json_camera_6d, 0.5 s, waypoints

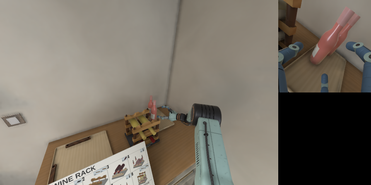R 216 199 942, -70 -3 72, 69 -30 66, 104, tips 0 -60 147, 52 30 147, -52 30 147. Base. Camera 743, 0 -90 -44
{"arm": {"position": [0.216, 0.199, 0.942], "rotation": [-0.197, -0.954, -0.226, 0.689, -0.298, 0.660], "gripper": 0.104, "thumb": [0.000, -0.060, 0.147], "index": [0.052, 0.030, 0.147], "middle": [-0.052, 0.030, 0.147]}, "base": [0.000, 0.000, 0.000]}

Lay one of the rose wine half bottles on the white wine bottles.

{"arm": {"position": [0.218, 0.223, 0.983], "rotation": [-0.166, -0.942, -0.292, 0.685, -0.323, 0.653], "gripper": 0.104, "thumb": [0.000, -0.060, 0.146], "index": [0.052, 0.031, 0.147], "middle": [-0.053, 0.030, 0.146]}, "base": [0.000, 0.000, 0.000]}
